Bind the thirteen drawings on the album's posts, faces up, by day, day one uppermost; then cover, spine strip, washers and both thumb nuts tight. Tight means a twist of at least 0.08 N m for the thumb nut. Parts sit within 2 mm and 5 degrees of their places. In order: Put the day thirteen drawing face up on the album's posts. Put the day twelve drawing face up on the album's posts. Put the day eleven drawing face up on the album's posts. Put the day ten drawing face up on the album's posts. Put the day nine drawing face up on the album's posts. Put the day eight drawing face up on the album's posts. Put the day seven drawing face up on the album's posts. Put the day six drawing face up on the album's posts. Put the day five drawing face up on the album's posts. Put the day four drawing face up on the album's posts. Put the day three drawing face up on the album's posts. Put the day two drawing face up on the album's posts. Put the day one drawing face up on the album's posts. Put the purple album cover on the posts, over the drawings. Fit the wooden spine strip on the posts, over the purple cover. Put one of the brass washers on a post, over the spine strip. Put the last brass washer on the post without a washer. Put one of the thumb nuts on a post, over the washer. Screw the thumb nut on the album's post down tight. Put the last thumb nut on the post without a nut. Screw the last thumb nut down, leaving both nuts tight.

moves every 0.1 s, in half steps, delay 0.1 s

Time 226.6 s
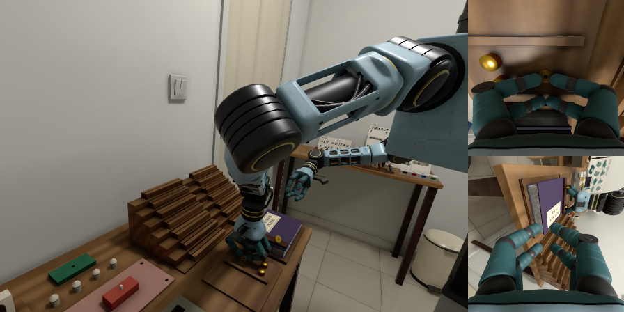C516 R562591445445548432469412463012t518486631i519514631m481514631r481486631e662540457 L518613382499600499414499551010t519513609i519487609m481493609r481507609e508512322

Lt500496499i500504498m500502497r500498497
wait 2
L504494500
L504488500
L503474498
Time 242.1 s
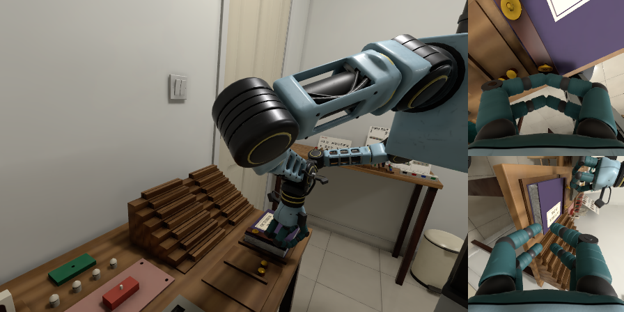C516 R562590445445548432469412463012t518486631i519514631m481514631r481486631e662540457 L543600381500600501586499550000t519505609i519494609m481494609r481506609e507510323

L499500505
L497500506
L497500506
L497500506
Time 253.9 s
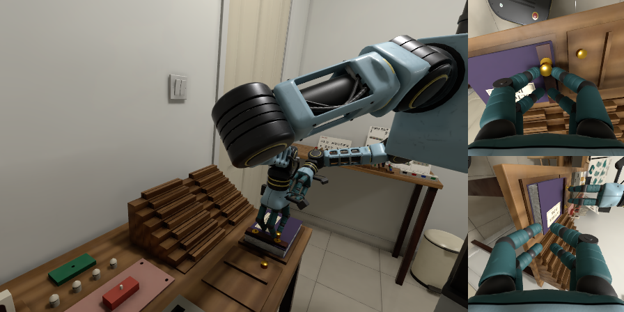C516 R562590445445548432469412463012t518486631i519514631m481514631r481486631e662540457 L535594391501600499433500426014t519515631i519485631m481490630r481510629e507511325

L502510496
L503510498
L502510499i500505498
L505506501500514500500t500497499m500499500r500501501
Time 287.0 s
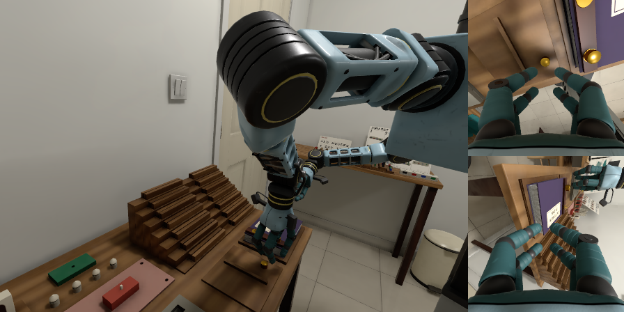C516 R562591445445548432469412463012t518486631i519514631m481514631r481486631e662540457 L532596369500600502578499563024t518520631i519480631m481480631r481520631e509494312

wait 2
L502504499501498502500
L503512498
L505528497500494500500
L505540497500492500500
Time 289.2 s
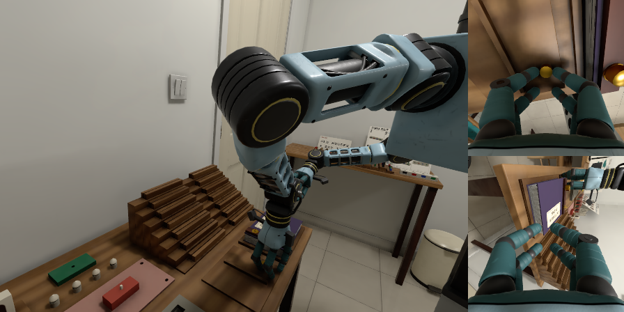C516 R562590445445548432469412463012t518486631i519514631m481514631r481486631e662540457 L532608369500600501572499570018t518516631i519483631m481483631r481517631e507501318

L502498499t500489496i500516494m500516494r500484494
L502494499t500480490i500529484m500529484r500471484
L503482501t500478488i500533481m500530481r500469481
L503468501t500482491i500527485m500518489r500482489
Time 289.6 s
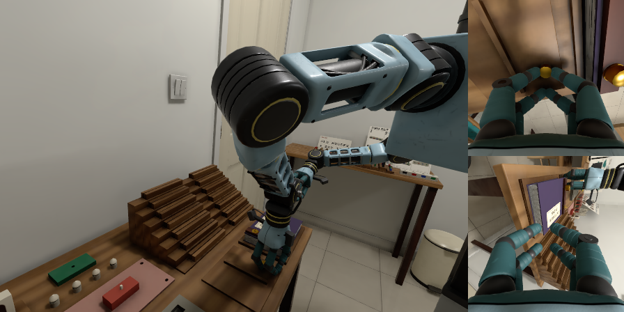C516 R562591445445548432469412463012t518486631i519514631m481514631r481486631e662540457 L532607369500600501572499570012t518513630i519485630m481495627r481505627e507501318

L503454501t500485493i500525487m500514492r500485491
L502442499500498500500t500486494i500524488m500513493r500486492
L501438502500492500500t500487494i500523489m500512493r500487493
L502442508500478500500
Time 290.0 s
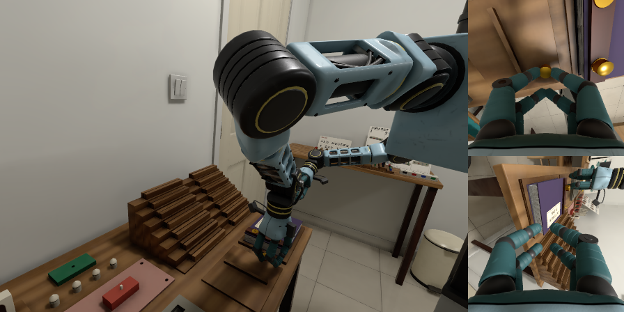C516 R562590445445548432469412463012t518486631i519514631m481514631r481486631e662540457 L532600369500600502571499570012t518513630i519485630m481494627r481505627e508498315

L503452517500458500500i500522489r500488493
L503466524500432500500m500512493
L501480534500406500500
L499490545500380500500
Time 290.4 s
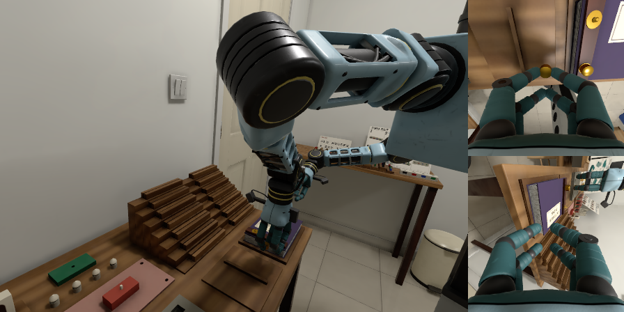C516 R562590445445548432469412463012t518486631i519514631m481514631r481486631e662540457 L532593371500600502553499585012t518514630i519485630m481494627r481505627e508495313

L494494557500362500500t500486494i500523488m500513493r500487492
L490496566500350500500
L484496572500344500500
L480498572500342500500e485530553
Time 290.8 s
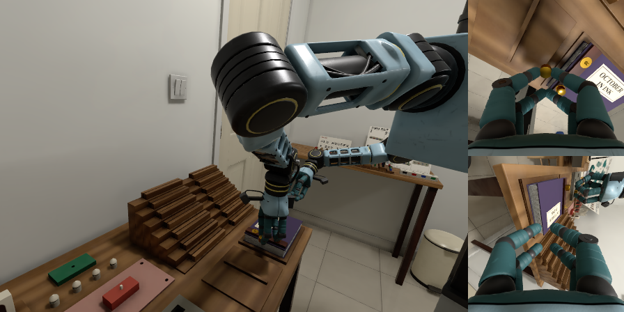C516 R562590445445548432469412463012t518486631i519514631m481514631r481486631e662540457 L530592380499600501483499599012t518514630i519485630m481494627r481505627e506499318

L472500570500342500500
L466502564500342500500i500524487m500514492r500486492
L461502560500340500500
L458502555500340500500
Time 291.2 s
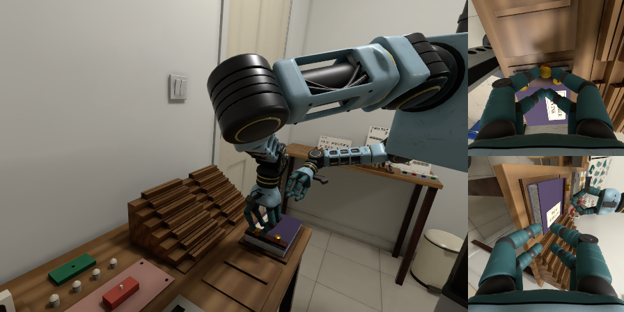C516 R562591445445548432469412463012t518486631i519514631m481514631r481486631e662540457 L526593391499600499415500553012t518514630i519485630m481494627r481505627e504503325

L459500549501340502500
L462498541501342502500
L468496533501352502500e498510520
L472494523500366500500
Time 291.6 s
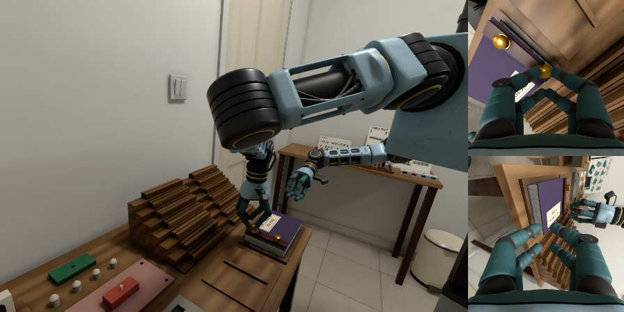C516 R562591445445548432469412463012t518486631i519514631m481514631r481486631e662540457 L519593399500600499404499471012t518514630i519485630m481494627r481505627e504507330

L480494517500388500500
L484496512501414502500
L491498505501442502500
L497498502503466501500
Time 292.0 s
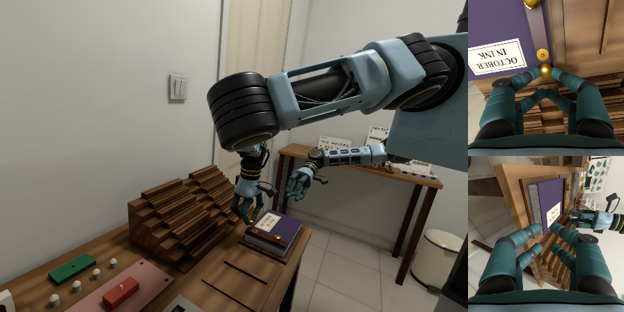C516 R562591445445548432469412463012t518486631i519514631m481514631r481486631e662540457 L516592401501600499437499422012t518514630i519485630m481494627r481505627e504508332

hold
hold
L502498499500498500500
hold
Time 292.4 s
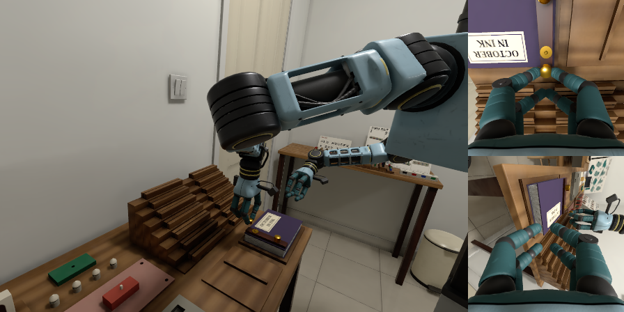C516 R562590445445548432469412463012t518486631i519514631m481514631r481486631e662540457 L515592402501600500445500416012t518514630i519485630m481494627r481505627e504508331

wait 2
L507502496
L514504492
L522508487
L528508484
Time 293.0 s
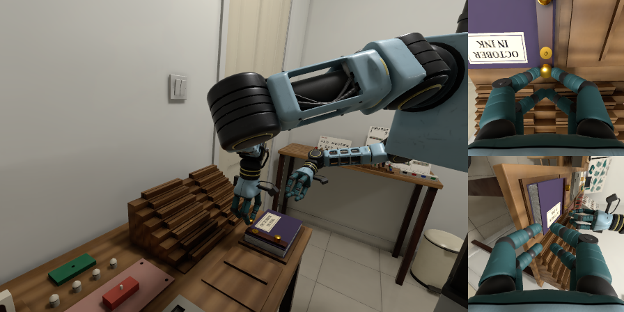C516 R562591445445548432469412463012t518486631i519514631m481514631r481486631e662540457 L516593401501600499446500416012t518514630i519485630m481494627r481505627e504508331

L528508484
L524506486
L514506489
L508506493
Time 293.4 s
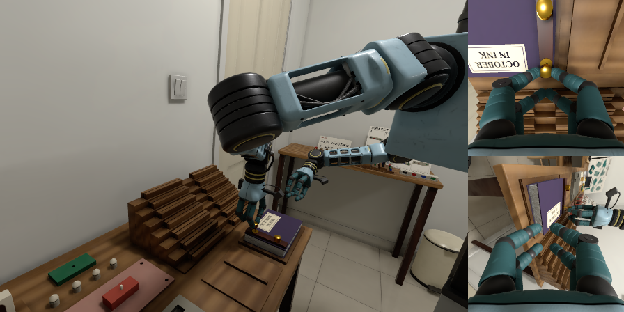C516 R562590445445548432469412463012t518486631i519514631m481514631r481486631e662540457 L519594399500600500445500416012t518514630i519485630m481494627r481505627e504508330

L503510498
L502512499t500485494i500525487m500515492r500485492
L503510501
L504508500500504500500
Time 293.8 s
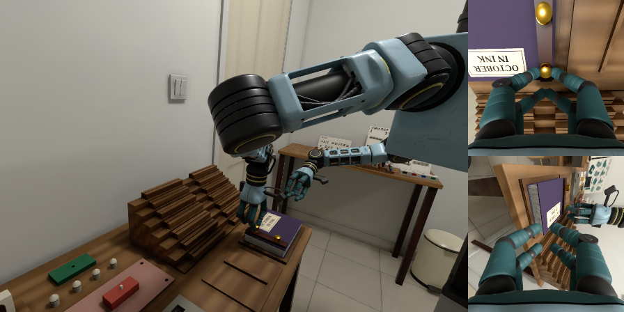C516 R562591445445548432469412463012t518486631i519514631m481514631r481486631e662540457 L520596399501600499446500416012t518514630i519485630m481494627r481505627e504509330

L505502501500524500500
L508500505500552500500t500486494i500524488m500513493r500486492
L511498507500592500500
L517498509500626500500
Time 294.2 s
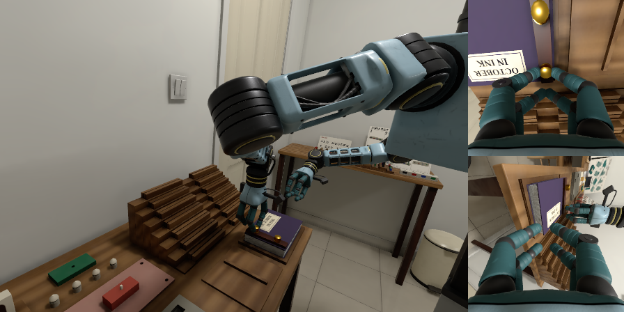C516 R562590445445548432469412463012t518486631i519514631m481514631r481486631e662540457 L520597399501600499437500422012t518514630i519485630m481494627r481505627e504509331

L523498507500648500500i500523488r500487493e494498522
L525500504501660502500
L528500500501664502500
L527500495501666502500
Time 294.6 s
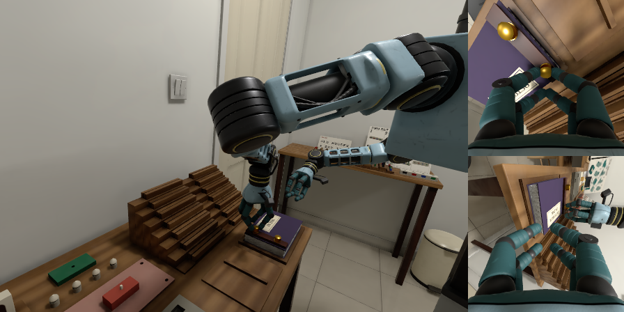C516 R562591445445548432469412463012t518486631i519514631m481514631r481486631e662540457 L523597400500600499402500482012t518514630i519485630m481494627r481505627e504509333

L524500490500666500500
L521500485500666500500
L518500480500664500500e496486500
L514500476500664500500
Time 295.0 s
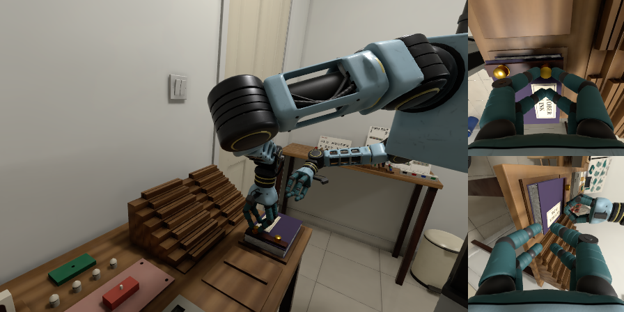C516 R562590445445548432469412463012t518486631i519514631m481514631r481486631e662540457 L527597399499600500424499565012t518514630i519485630m481494627r481505627e503509334

L508500474500666500500
L503500473500666500500
L496500474500666500500
L493500476500666500500
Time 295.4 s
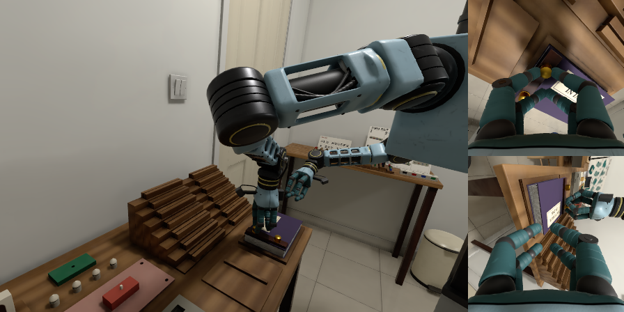C516 R562590445445548432469412463012t518486631i519514631m481514631r481486631e662540457 L528597396499600501502499600012t518514630i519485630m481494627r481505627e503506333

L487500478500666500500
L484500481500666500500e497478490
L479502484500666500500
L478502490501666502500
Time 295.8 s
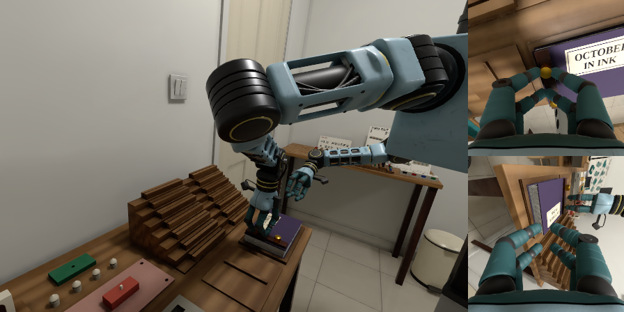C516 R562590445445548432469412463012t518486631i519514631m481514631r481486631e662540457 L527597392500600501578499562012t518514630i519485630m481494627r481505627e503504330

L476502495501666502500
L476502503500666500500
L476500507500666500500
L480500514498666501500
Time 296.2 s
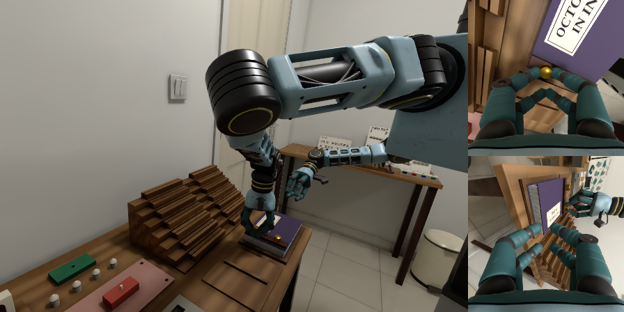C516 R562590445445548432469412463012t518486631i519514631m481514631r481486631e662540457 L523597391501600502598500478012t518514630i519485630m481494627r481505627e503501330

L483500519500666500500e494494525
L487500522500660500500
L492500521500640500500
L496498516501612502500
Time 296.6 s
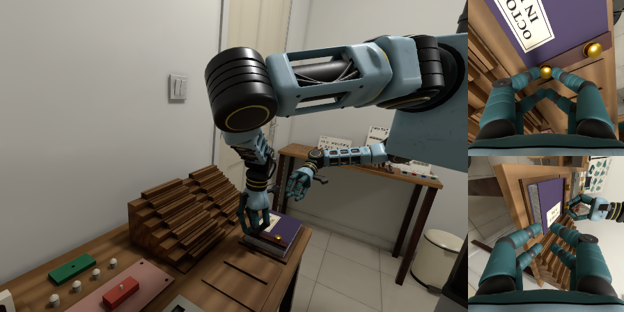C516 R562590445445548432469412463012t518486631i519514631m481514631r481486631e662540457 L520597394502600500545499411012t518514630i519486630m481494627r481505627e502500332

L500498512501574502500
hold
hold
hold
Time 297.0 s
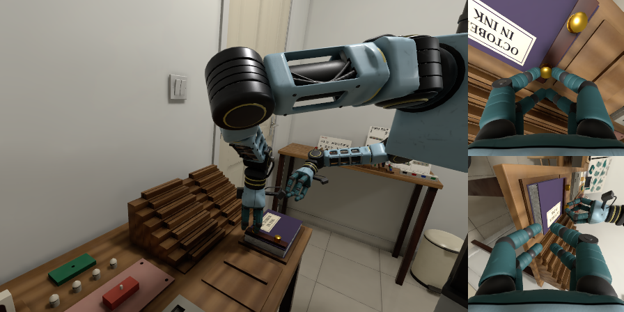C516 R562590445445548432469412463012t518486631i519514631m481514631r481486631e662540457 L519597396502600500498500400012t518514630i519486630m481494627r481505627e501500334

hold
hold
L502500496500482500500t500489496i500518492m500510495r500489495
L502502492500460500500t500496499i500506498m500504499r500496499
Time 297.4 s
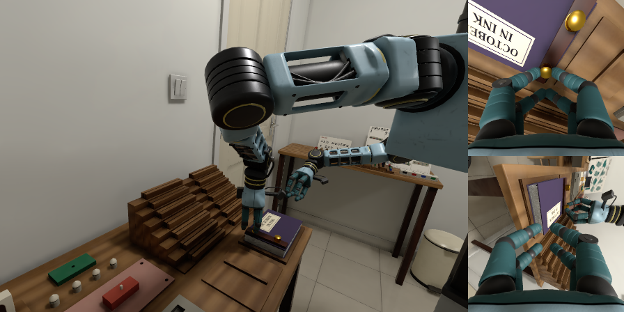C516 R562590445445548432469412463012t518486631i519514631m481514631r481486631e662540457 L519597396501600500496500400012t518514630i519486630m481494627r481505627e501500334

L504504486500418500500t500501500i500499500m500499500r500501500
L508504482500382500500t500503500i500497500m500497500r500503500
L513504478500354500500t500505500i500496500m500496500r500504500
L517500478500340500500
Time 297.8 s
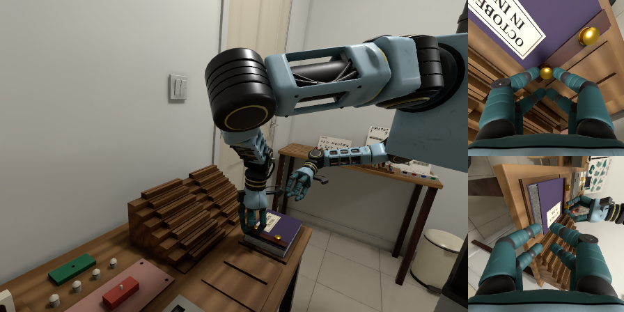C516 R562591445445548432469412463012t518486631i519514631m481514631r481486631e662540457 L519597394502600500538500408018t518517631i519483630m481492628r481508628e502500333

L522498482500334500500t500501500m500496500r500504500e503502489
L526498489500332500500t500501500m500493502r500508502
L529498494500332500500i500499500m500492502r500509502
L530498499500332500500i500499501m500492503r500508503
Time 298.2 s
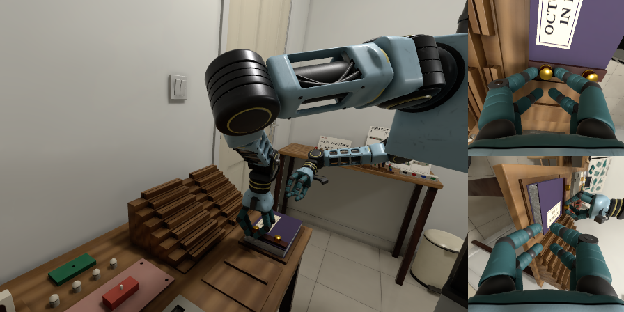C516 R562590445445548432469412463012t518486631i519514631m481514631r481486631e662540457 L522597392501600501595499470023t518519631i519481630m481487628r481513629e502501330

L530496503500332500500t500501501i500499501m500494502r500506502
L528498509500332500500
L524498514500332500500t500501500i500499500
L518498519500332500500e500516519
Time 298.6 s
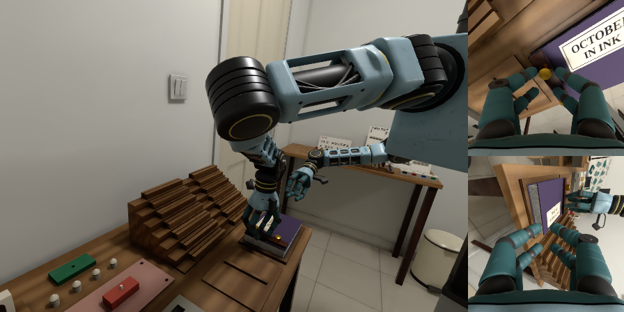C516 R562590445445548432469412463012t518486631i519514631m481514631r481486631e662540457 L526597392500600501583499556025t518521631i519480631m481480631r481520631e503503330

L513500522500332500500m500499500e499514522
L508500525500332500500
L504500526500332500500
L500500523500332500500
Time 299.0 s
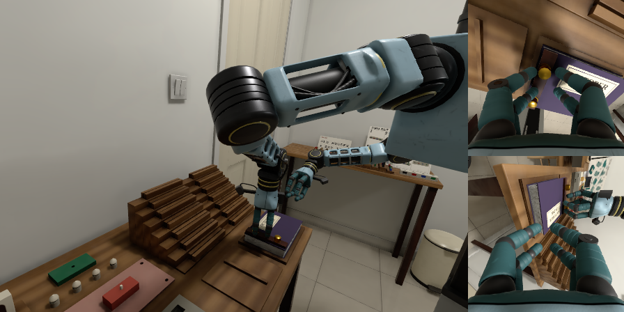C516 R562590445445548432469412463012t518486631i519514631m481514631r481486631e662540457 L528597396499600501508499600026t518521631i519479631m481479631r481521631e503506333

L494500522500332500500
L489500520500332500500t500496500i500504500m500504500r500495500
L482500517500332500500
L482498513500334500500t500496500i500504500m500504500r500495500e502508503
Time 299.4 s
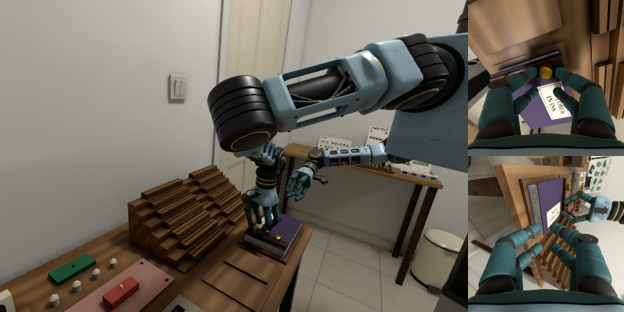C516 R562590445445548432469412463012t518486631i519514631m481514631r481486631e662540457 L527598399499600499427500568023t518519631i519480631m481481631r481519631e503509335

L478498506501338502500t500496500i500504500m500504500r500496500e502504499
L478498502501352502500t500499500i500501500m500501500r500498500
L485500497500404500500t500492497i500513495m500513495r500487495
L496498498500466500500t500482492i500526487m500526487r500473486
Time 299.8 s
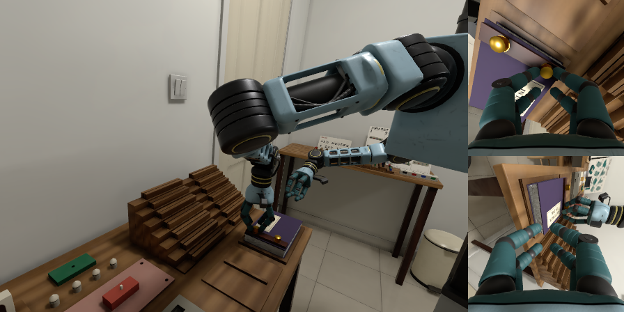C516 R562591445445548432469412463012t518486631i519514631m481514631r481486631e662540457 L524597401499600499400499491017t518517631i519484631m481484631r481514631e504510335

L509498499500544500500t500478488i500533480m500532480r500468479
L520496498500602500500t500480489i500531481m500523485r500477484
L525496495500642500500t500480490i500530482m500522487r500478486
L526494489500658500500t500481491i500530483m500521488r500479487
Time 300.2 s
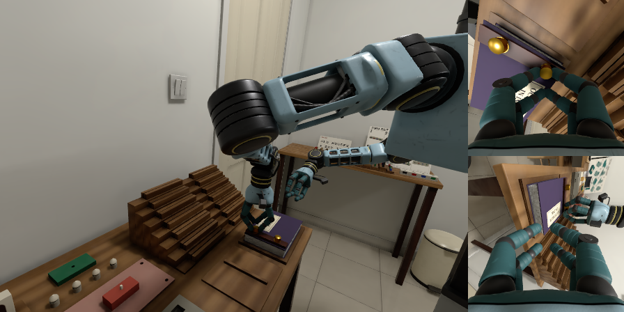C516 R562591445445548432469412463012t518486631i519514631m481514631r481486631e662540457 L524598401500600499401500511011t518514629i519486630m481494627r481504627e504510334

L526496485501664502500m500521487e495486503
L521496481501666502500
L516496476501668502500m500521487
L511494475500668500500t500482492i500529484m500520488r500480487
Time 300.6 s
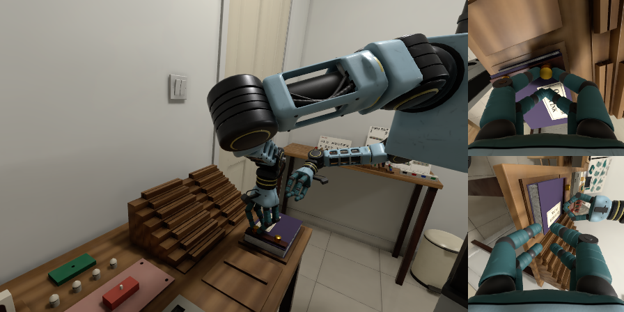C516 R562591445445548432469412463012t518486631i519514631m481514631r481486631e662540457 L528598398499600500444499583011t518514629i519486630m481494627r481504627e503509335

L504496475500668500500r500480488
L498496473500668500500m500519489
L492498475501668502500t500482492i500527485r500481488
L489498477501668502500i500527486m500518490r500482489e497478490
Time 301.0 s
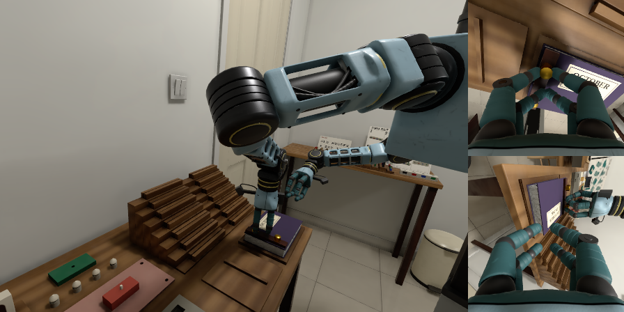C516 R562590445445548432469412463012t518486631i519514631m481514631r481486631e662540457 L528597394500600501530499595011t518514630i519486630m481494627r481504627e503506333

L484498481501668502500t500483492i500526486m500517490
L480498486501668502500t500484493i500525487m500517491r500483490
L477496493500668500500m500516491
L477496497500668500500t500485494r500484491
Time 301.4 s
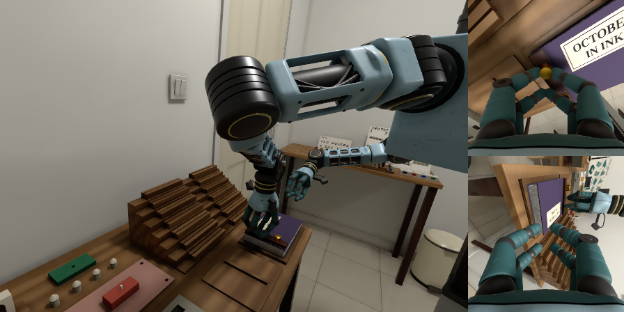C516 R562591445445548432469412463012t518486631i519514631m481514631r481486631e662540457 L525598392500600502593499536011t518514630i519486630m481494627r481505627e503503331

L479496503501668502500i500524488
L482496508501668502500m500515492r500485491
L484498512501668502500r500485492e495490515
L485498518500668500500t500486494i500523489m500514493r500486492
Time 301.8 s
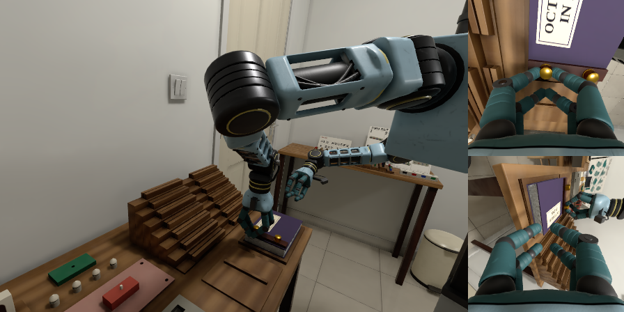C516 R562591445445548432469412463012t518486631i519514631m481514631r481486631e662540457 L521598392501600501586500450012t518514630i519486630m481494627r481505627e502502330

L489498520500668500500t500487495i500522490m500513494r500487493
L493498523500660500500t500488495i500521490m500512494
L498496517500620500500r500488494
L501496509i500520491m500511494r500489494
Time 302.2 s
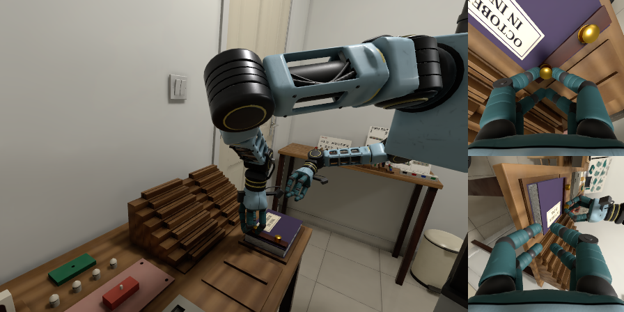C516 R562591445445548432469412463012t518486631i519514631m481514631r481486631e662540457 L519598395501600500517500401012t518514630i519486630m481494628r481505628e502500333

Lt500489496m500510495
Li500519492r500490495
hold
Lt500490496i500518492m500509495
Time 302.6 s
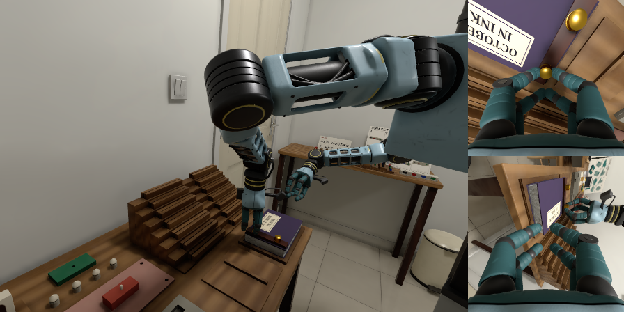C516 R562591445445548432469412463012t518486631i519514631m481514631r481486631e662540457 L519598396501600500496500400012t518514630i519486631m481494628r481505628e501500335

L503498498500498500500t500492497i500514494m500507497r500493497
L502498496500484500500t500497499i500505498m500502499r500498499
L503498494500462500500t500501500i500499500m500499500r500501500
L505496485500420500500t500503500i500497500m500497500r500503500
L509496481500382500500t500505500i500495500m500495500r500505500
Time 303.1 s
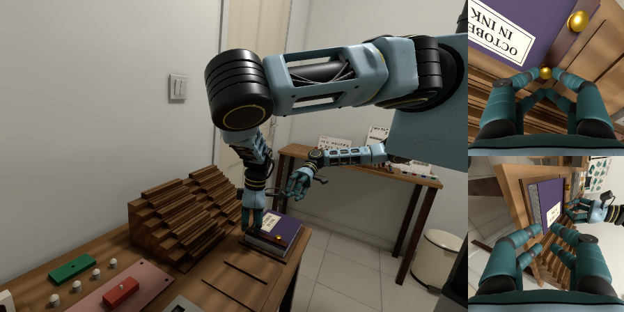C516 R562591445445548432469412463012t518486631i519514631m481514631r481486631e662540457 L519598396501600500503500400014t518515630i519484631m481493628r481506628e501500334

L514496480500352500500t500507500i500495500m500491501r500510501
L518496480500340500500m500490502r500511502e504502486
L522496482500334500500t500502500i500498500m500491502r500510502e503500489
L524496486500334500500m500494502
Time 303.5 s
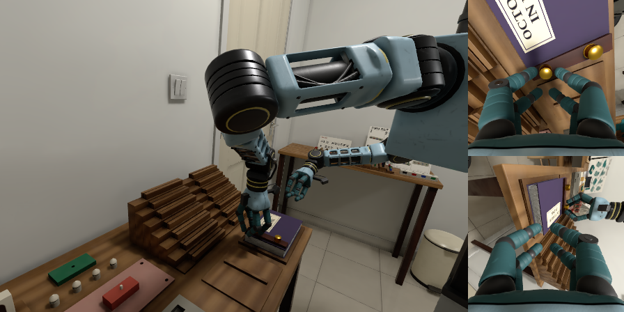C516 R562591445445548432469412463012t518486631i519514631m481514631r481486631e662540457 L520597393501600500565499424026t518521631i519479631m481485629r481514629e502501331

L527498491500332500500r500504501
L528498497500332500500
L528500504500332500500
L527500510500332500500
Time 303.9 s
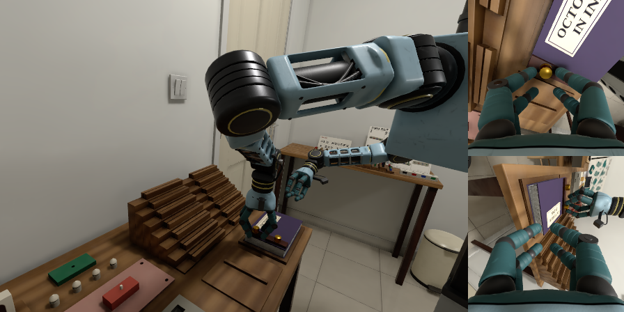C516 R562590445445548432469412463012t518486631i519514631m481514631r481486631e662540457 L524597391501600501600499503027t518521631i519479631m481480631r481520631e503502330

L523500515500332500500
L520498518500332500500e500516519
L514498520500332500500e500514519
L509498523500332500500
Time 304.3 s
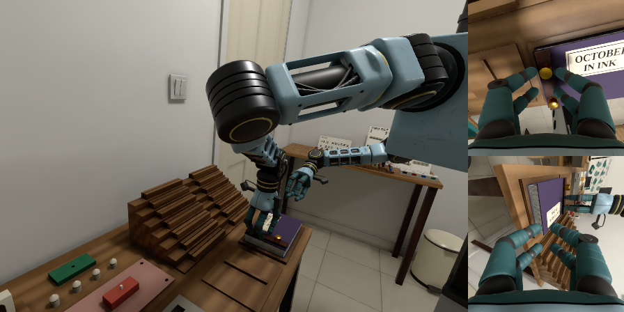C516 R562591445445548432469412463012t518486631i519514631m481514631r481486631e662540457 L527597393499600501560500580026t518521631i519479631m481480631r481521631e503505331

L505500525500332500500
L498500524500332500500
L494500525500332500500
L487498522500332500500t500496500i500505500m500504500r500496500
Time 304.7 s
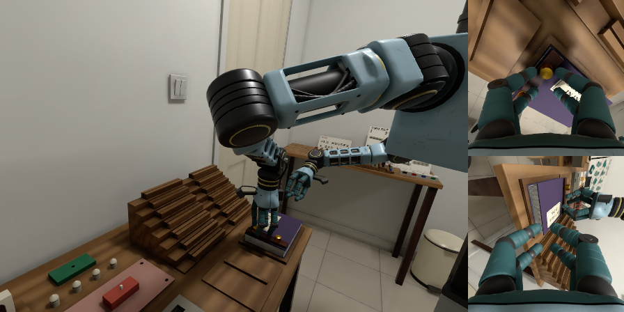C516 R562591445445548432469412463012t518486631i519514631m481514631r481486631e662540457 L528597397499600500474500597026t518521631i519479631m481480631r481521631e503507334

L482498517500332500500e501510506
L479498512500334500500m500504500e502506503
L479498508500338500500t500496500i500505500m500504500r500496500e502504499
L480498502500352500500r500496500e502504496
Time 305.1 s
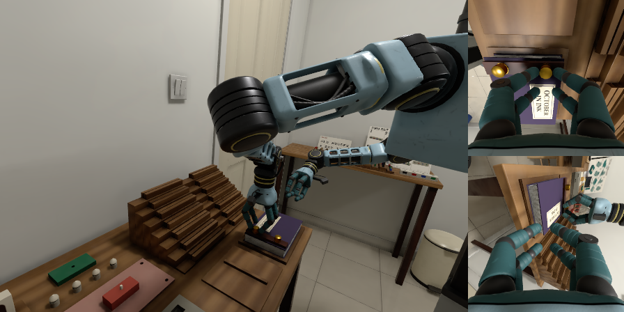C516 R562591445445548432469412463012t518486631i519514631m481514631r481486631e662540457 L526597400499600499408500540019t518518631i519483631m481483631r481517631e504509335

L487498501500404500500t500501500i500501500m500501500r500499500
L496498500501466502500t500489495i500519491m500518492r500483492
L508498498501544502500t500478488i500534479m500532480r500468480
L517498497501602502500t500474485i500540472m500536474r500464474
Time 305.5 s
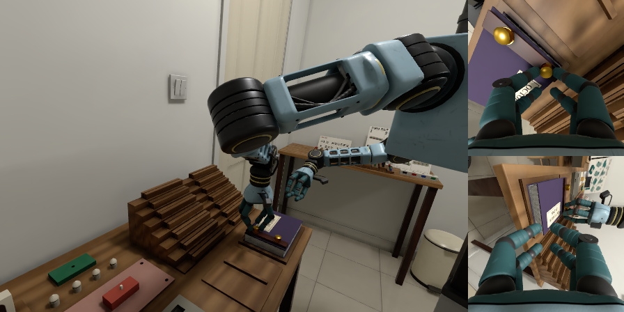C516 R562591445445548432469412463012t518486631i519514631m481514631r481486631e662540457 L523597401500600499402500481015t518516630i519485631m481487630r481513630e504510334

L522498494500642500500t500477487i500537474m500527480r500473481
L524498490500658500500t500477488i500538474m500527481
L523498484500666500500r500473481
L521498481501668502500t501476488i500539473m500527480e496486500
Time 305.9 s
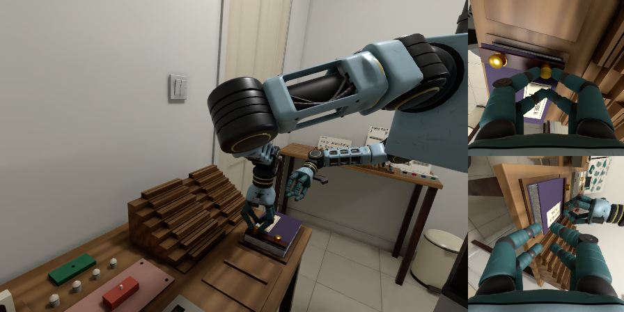C516 R562591445445548432469412463012t518486631i519514631m481514631r481486631e662540457 L526597400499600500409500541012t518513629i519486630m481495626r481505626e504509334

L516498476499668503500e495482499
L511498475499668503500
L505498474498668501500t500477488i500538474m500527481r500474482
L499498475500668500500t499478489i500537476m500526482
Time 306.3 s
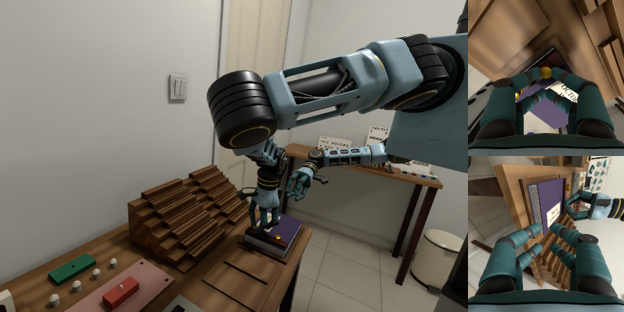C516 R562590445445548432469412463012t518486631i519514631m481514631r481486631e662540457 L528597397498600501475499597011t519514629i519486630m481495627r481505626e503507334

L493498476500668500500i500536476m500525482r500475483
L487498478500668500500i500536477m500525483r500476484
L484498481500668500500t500479490i500535478m500524484
L479498484500668500500e498480492
